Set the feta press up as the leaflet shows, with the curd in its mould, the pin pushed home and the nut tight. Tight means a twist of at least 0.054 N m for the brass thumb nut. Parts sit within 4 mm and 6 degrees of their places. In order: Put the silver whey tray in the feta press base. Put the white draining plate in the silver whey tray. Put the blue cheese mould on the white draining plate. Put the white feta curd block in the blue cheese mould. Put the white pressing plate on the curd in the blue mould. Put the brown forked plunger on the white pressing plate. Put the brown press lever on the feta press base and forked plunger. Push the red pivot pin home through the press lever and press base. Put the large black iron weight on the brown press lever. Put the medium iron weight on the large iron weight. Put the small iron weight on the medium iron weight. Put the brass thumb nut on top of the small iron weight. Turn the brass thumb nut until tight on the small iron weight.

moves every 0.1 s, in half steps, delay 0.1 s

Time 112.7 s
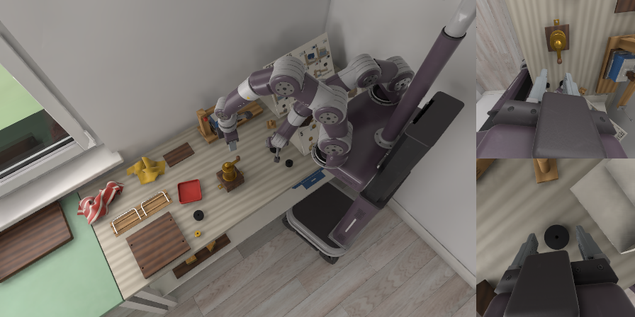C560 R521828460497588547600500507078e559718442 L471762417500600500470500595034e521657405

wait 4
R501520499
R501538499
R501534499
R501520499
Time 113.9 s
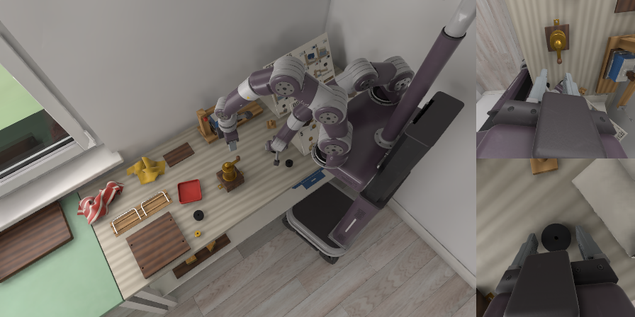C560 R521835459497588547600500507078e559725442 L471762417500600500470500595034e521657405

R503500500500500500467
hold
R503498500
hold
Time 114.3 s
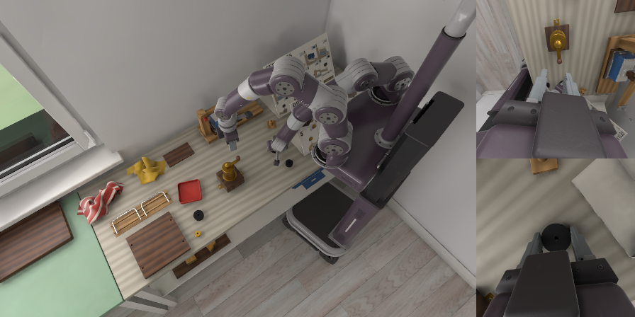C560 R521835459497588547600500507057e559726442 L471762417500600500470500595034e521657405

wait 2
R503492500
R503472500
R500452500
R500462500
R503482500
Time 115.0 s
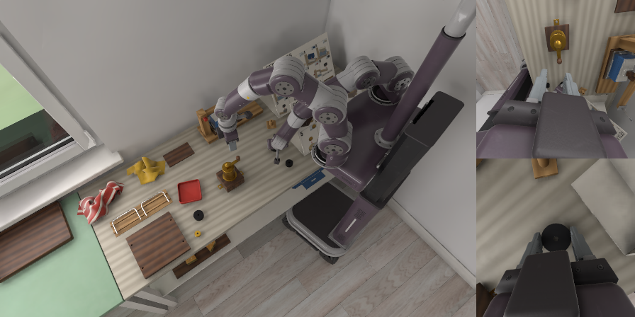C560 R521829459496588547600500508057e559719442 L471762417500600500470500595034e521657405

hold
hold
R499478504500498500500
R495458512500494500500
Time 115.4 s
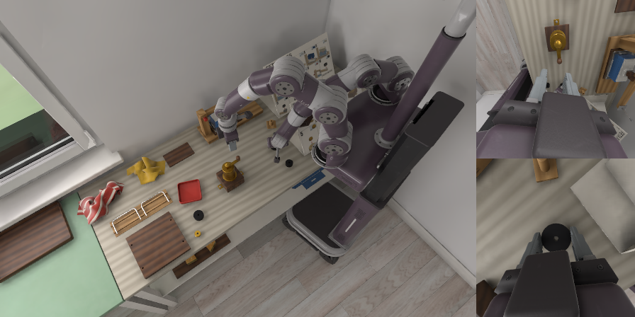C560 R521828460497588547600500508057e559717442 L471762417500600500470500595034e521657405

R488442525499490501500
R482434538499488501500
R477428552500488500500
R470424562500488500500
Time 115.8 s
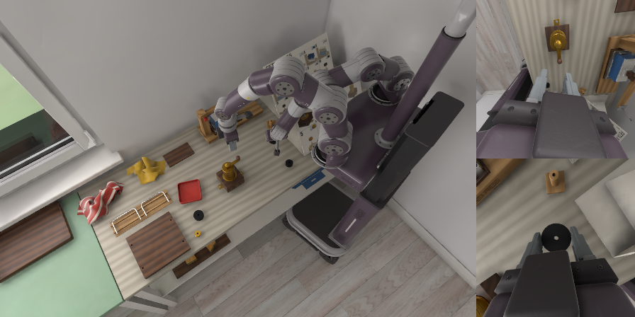C560 R518818465493589545599501514057e559708446 L471762417500600500470500595034e521657405

R465422568500486500500
R462420571500484500500
R464420570500484500500
R466420567501486501500
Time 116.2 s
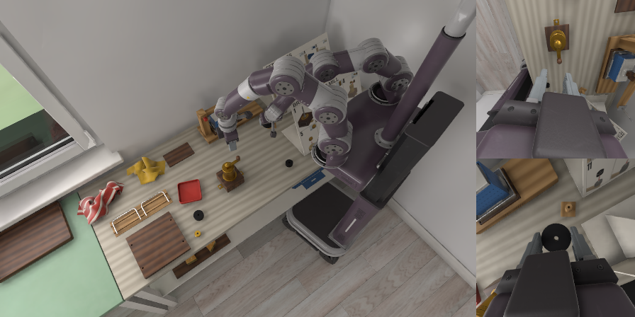C560 R510802479488589543597501525057e560695456 L471762417500600500470500595034e521657405

R467416562501486501500
R469414561501486501500
R469416564501486501500
R469422569501484501500
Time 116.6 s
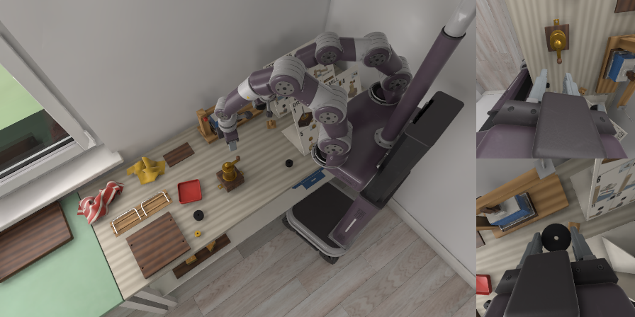C560 R502784493483589542593501536057e563685465 L471762417500600500470500595034e521657405

R468430579501484501500
R467438586501486501500
R473454583503486500500
R477470576501488501500
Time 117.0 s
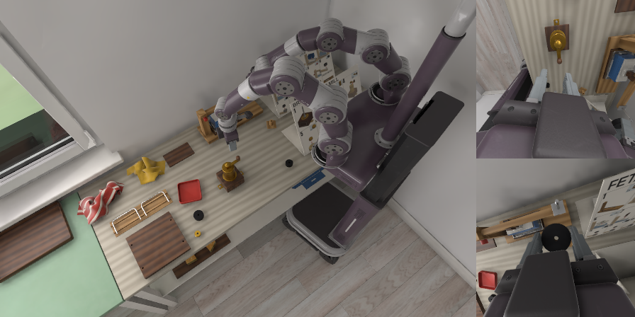C560 R494768513477589540588501548057e564680477 L471762417500600500470500595034e521657405

R483488560503490503500
R489504544503492503500 L504498498
R494516527501494501500
R496520513501494501500
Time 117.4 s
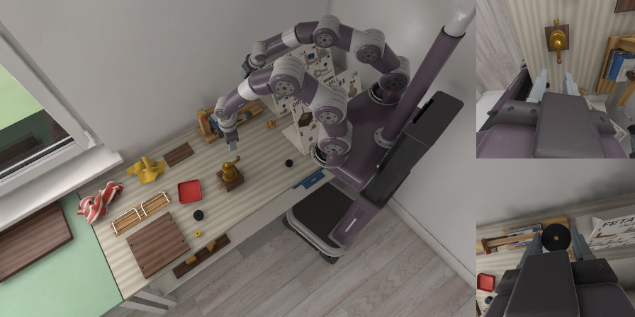C560 R490767524474588539585501553057e564683482 L471762417500600500470500595034e521657405

R500514503
hold
hold
hold
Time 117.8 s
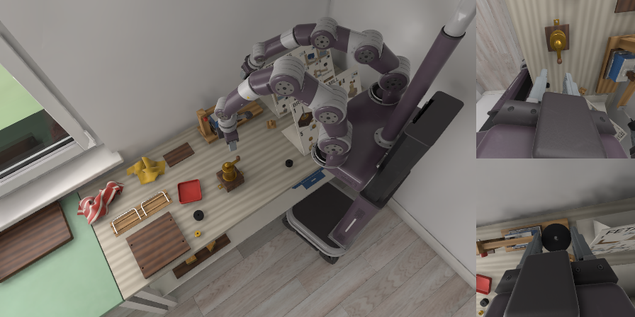C560 R489771526473588539583501556057e563686484 L471762417500600500470500595034e521657405

hold
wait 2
R506500500
R507504498
R507504498
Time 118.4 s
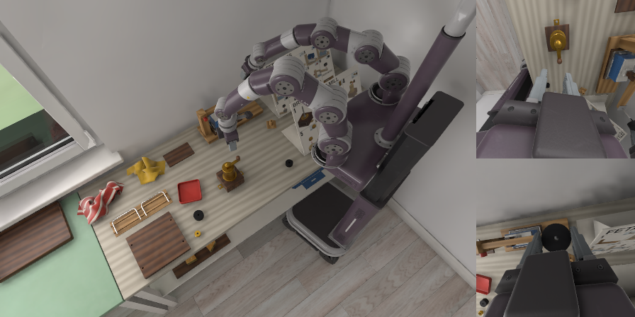C560 R489771526473588539583501556057e563686484 L471762417500600500470500595034e521657405

R504504498
R504506498
R504506498
R504506498
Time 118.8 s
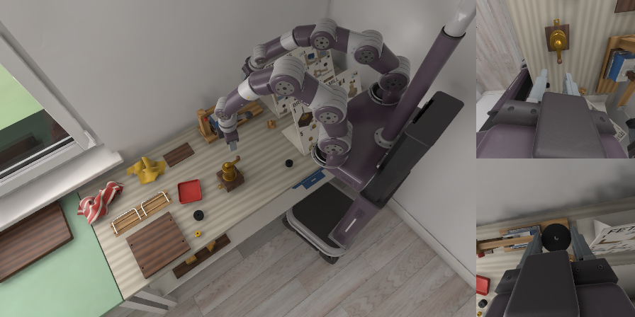C560 R490773526473588539583501556057e562687484 L471762417500600500470500595034e521657405

R504506498
hold
hold
hold
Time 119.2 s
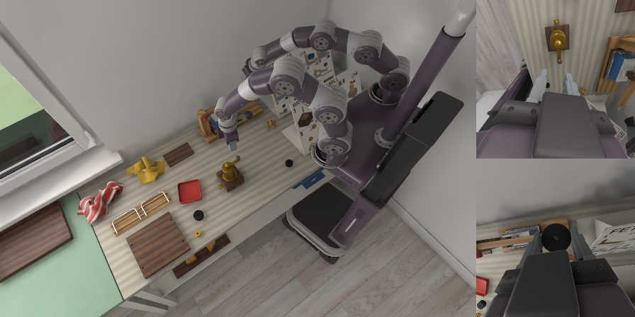C560 R490775525473588539583501556057e562688484 L471762417500600500470500595034e521657405

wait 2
R503516503 L494510492503504503500
R503538503 L482524481503510506500
R501548501 L472538472503514508500
R500544500500500500500 L467550465503516511504
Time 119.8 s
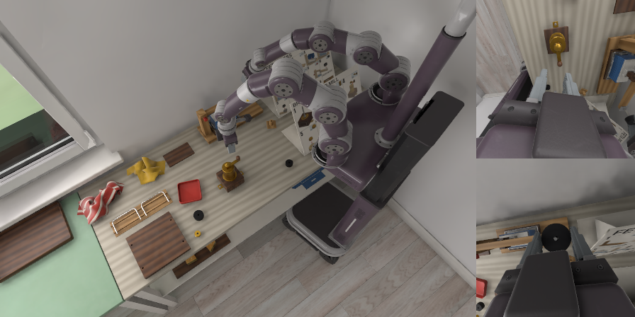C560 R490779526473588539583501556057e561691484 L469764415498600501473499596034e519658404

R503536497 L460562455505520513500
R506526497 L454568450505522515508
R504514498 L451570447504524517500
R504508498 L449570446502524518507
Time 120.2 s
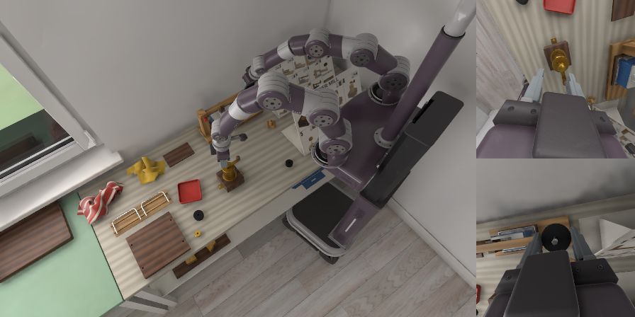C560 R489788526473588539583501556057e559697485 L459778406491599506488493599046e510667399

R503504500 L449570443502524518500
R504502501 L449570443501524520508
L449570443501524520500
R506500500500500500515 L449572443501522520507
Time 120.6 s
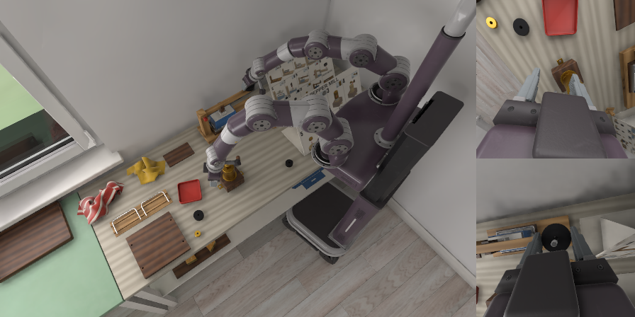C560 R489790526473588539583501556057e559698485 L446796393479597511510491599061e499685388

L449572446501522520500
R503496500 L449570446500524521500
R503480500 L448566447500522521500
R507464495 L451564450498520520500
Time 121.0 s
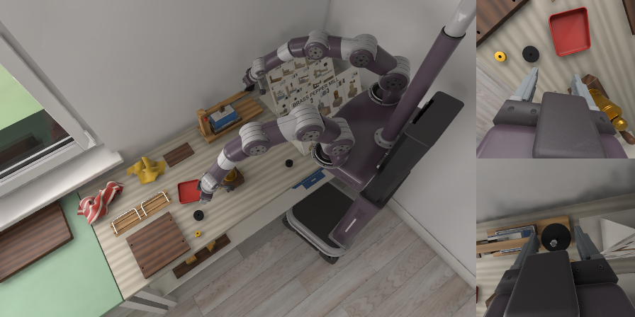C560 R490790526473588539583501556072e559698485 L436810382470594516526492596068e496701381

R527456482497496494500 L460558455498518520500
R549456467495490490500 L469550463498516517500
R569456454492488488500 L480540474498512514500
R584460447489486485500 L488530484498508511500
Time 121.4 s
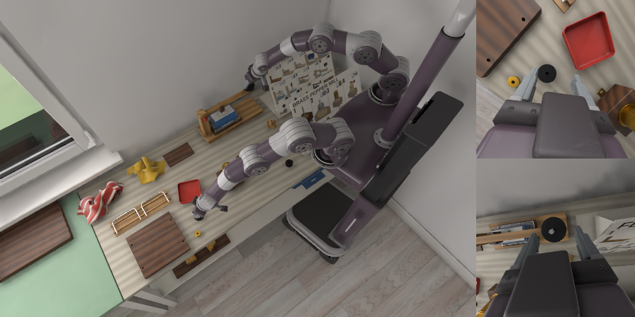C560 R494782522475590537581499559072e562688483 L426823372461590520540497592068e496721374

R595462446488484484500 L495516493
R601466449488482484500
R607468457489482482500 L501496501
R612470464488484484500
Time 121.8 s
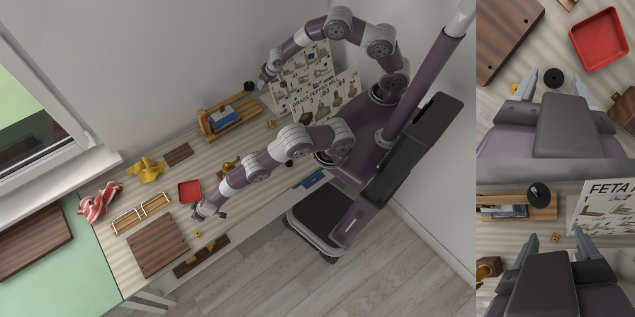C560 R513773511480594527573496568072e573671480 L425828370458588521543499590068e497728373

R613472471488484484500
R615472472488482484500
R616474474487482485500
R616474474487482485500
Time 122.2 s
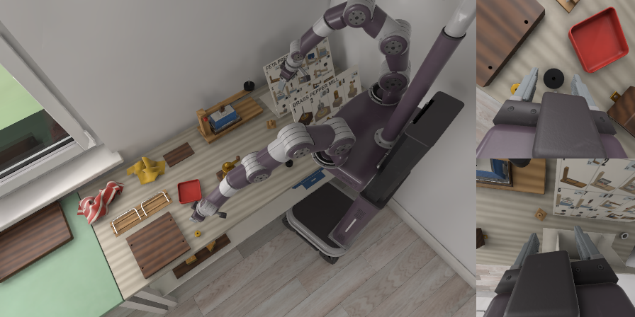C560 R537767504487598518563494578072e587658478 L424828370458588521543500590068e496728373

R615476472487482485500
R612478469485482487500
R603482470487484488500
R589488473488486489500e543478488
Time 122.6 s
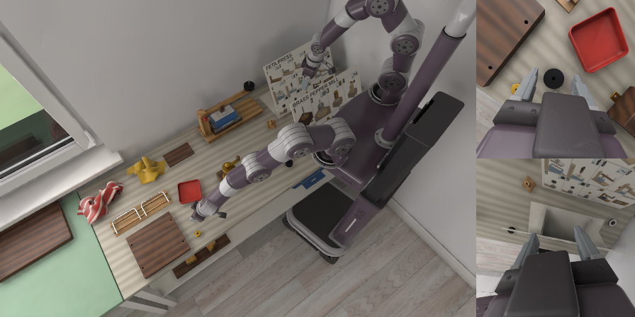C560 R561762498494600507551497586072e602649475 L424828370458588521543500590068e496728373

R568498478491490492500e527486495
R546504485493494493500e513494498
R524504492496496496500e504500498
Re500500500
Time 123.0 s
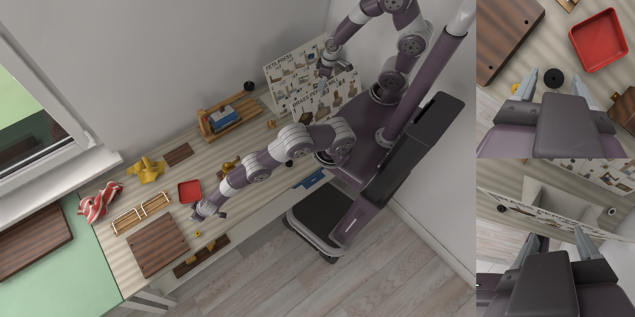C560 R575761493499600500544500590072e609646473 L425828370458588521543500590068e496728373

hold
hold
hold
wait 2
L503520500
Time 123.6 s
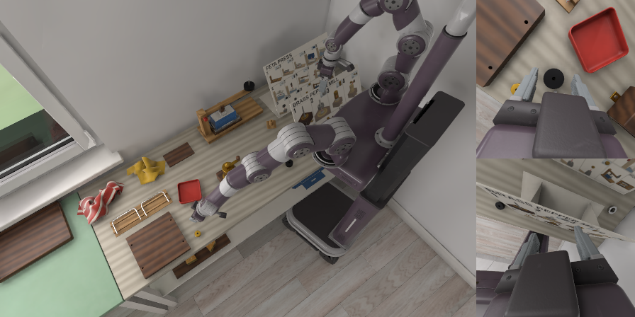C560 R576761493500600500543500590072e609646474 L424828370458588521543500590068e496728373

L504538498
L504534498
L501518499
L503506500
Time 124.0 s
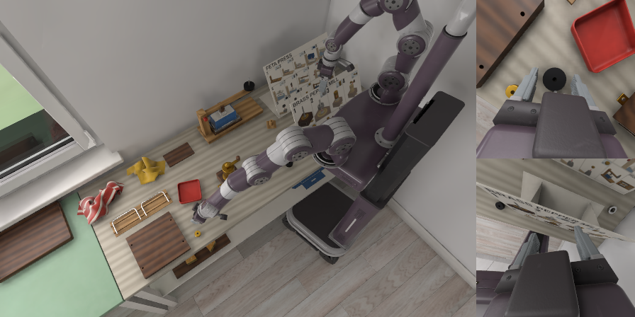C560 R576761493500600500543500590072e609646474 L425834370458588521543499590068e497734373

hold
hold
hold
L501498501500502500467
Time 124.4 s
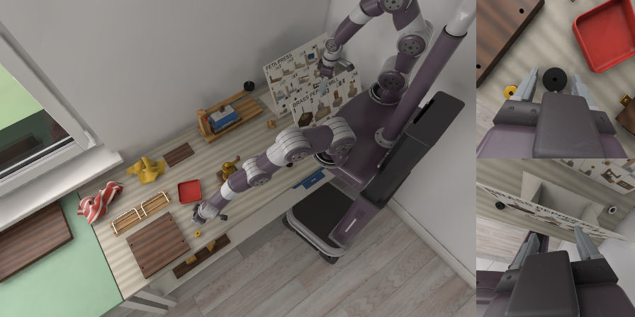C560 R576761493500600500543500590072e609646474 L425835370458588521543500590068e497735373

hold
hold
L501496499
hold
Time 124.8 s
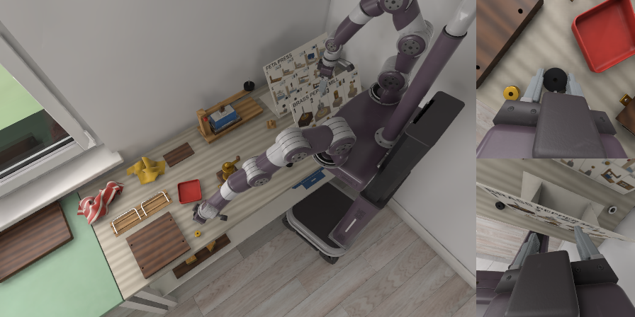C560 R576761493500600500543500590072e609646474 L425835370458588521544499590046e497736373

hold
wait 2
L501482501
L501458501
L501454501
